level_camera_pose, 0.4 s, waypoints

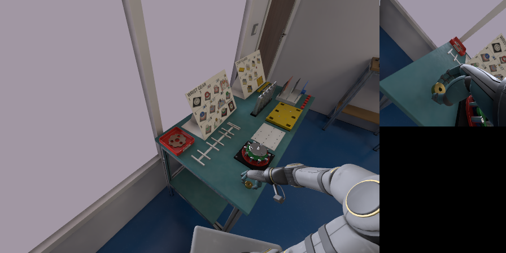R 262 638 310, 0 100 0, -76 0 65, 25, tips 13 21 104, 20 58 105, 5 60 105. Base. Camera 1481, 0 68 73, 100 0 0
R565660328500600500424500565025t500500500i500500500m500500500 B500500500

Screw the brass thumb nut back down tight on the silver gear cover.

R569636335500600500418500557010t501513497i499494498m500493498
